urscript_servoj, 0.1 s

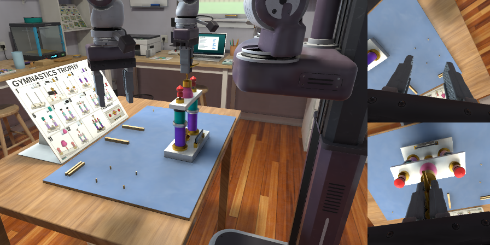R joints -36 8 32 112 0 27 38, 311 -8 288, 0 0 -100, 4 100 0, 10. L joints 18 14 31 106 0 28 -63, 381 292 275, 0 0 -100, 71 70 0, 53. Torso joints 807. Base. Camera 41 790 471, 30 -86 -40, -94 -33 0
servoj([-0.6239, 0.1395, 0.5621, 1.9611, 0.0052, 0.4733, 0.6560]) # right
rq_move(227) # right
servoj([0.3112, 0.2517, 0.5358, 1.8585, -0.0015, 0.4947, -1.1001]) # left
rq_move(112) # left
set_torso([0.807])
set_base([0.000, 0.000, 0.0000])

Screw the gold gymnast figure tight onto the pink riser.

servoj([-0.6290, 0.1420, 0.5598, 1.9589, -0.0102, 0.4788, 0.2036]) # right
rq_move(239) # right
servoj([0.3113, 0.2506, 0.5361, 1.8596, -0.0014, 0.4941, -1.1003]) # left
set_base([0.000, 0.000, -0.0002])
